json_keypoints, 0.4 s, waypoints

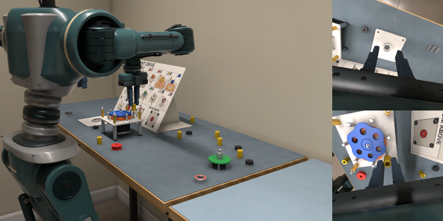R 394 69 137, 0 0 -100, 100 -9 0, 17. L 320 338 183, 0 0 -100, 9 100 0, 36. Base. Camera -480 -1050 455, 67 71 -24, 73 -69 0
{"right": {"points": [393.8, 69.0, 256.6, 375.7, 70.6, 136.5, 412.5, 67.3, 136.6]}, "left": {"points": [319.9, 338.1, 303.0, 322.9, 366.4, 183.0, 318.0, 310.2, 182.9]}, "base": [0.0, 0.0, 0.000]}

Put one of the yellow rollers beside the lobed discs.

{"right": {"points": [391.2, 69.5, 254.8, 376.1, 71.0, 134.8, 407.0, 68.1, 134.9]}, "left": {"points": [319.8, 338.3, 302.9, 322.7, 366.6, 182.9, 317.9, 310.3, 182.9]}, "base": [-0.1, 0.1, 0.000]}
